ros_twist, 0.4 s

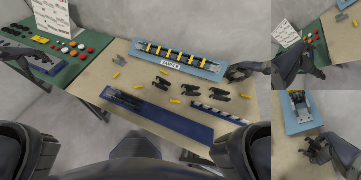R 517 -619 881, 0 0 -100, 93 37 0, 55, tips 15 12 124, 24 81 126, 7 82 126, -10 40 66, -21 39 59. L 434 437 1032, 0 0 -100, -98 18 0, 96, tips 15 12 123, 21 -106 124, 4 -106 125, -13 -107 122, -28 -104 102. Base. Head 0 58. Camera 102 0 1382, 53 0 -85, 0 -100 0

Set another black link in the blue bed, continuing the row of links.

right_twist: {linear: {x: 0.000, y: 0.000, z: 0.003}, angular: {x: 0.00, y: 0.00, z: 0.00}}
right_gripper: {position: 0.037}
right_thumb: {thumb_x: 0.001, thumb_y: 0.026, thumb_z: -0.002}
right_index: {index_x: -0.002, index_y: -0.008, index_z: -0.001}
right_middle: {middle_x: 0.000, middle_y: -0.010, middle_z: -0.003}
right_ring: {ring_x: 0.000, ring_y: 0.000, ring_z: -0.005}
right_little: {little_x: 0.000, little_y: 0.000, little_z: 0.000}
left_twist: {linear: {x: 0.000, y: 0.000, z: 0.000}, angular: {x: 0.00, y: 0.00, z: 0.00}}
left_gripper: {position: 0.096}
left_thumb: {thumb_x: 0.000, thumb_y: 0.000, thumb_z: 0.000}
left_index: {index_x: 0.000, index_y: 0.000, index_z: 0.000}
left_middle: {middle_x: 0.000, middle_y: 0.000, middle_z: 0.000}
left_ring: {ring_x: 0.000, ring_y: 0.000, ring_z: 0.000}
left_little: {little_x: 0.000, little_y: 0.000, little_z: 0.000}
cmd_vel: {linear: {x: 0.000, y: 0.000}, angular: {z: 0.000}}
head: {pan: 0.00, tilt: 0.00}
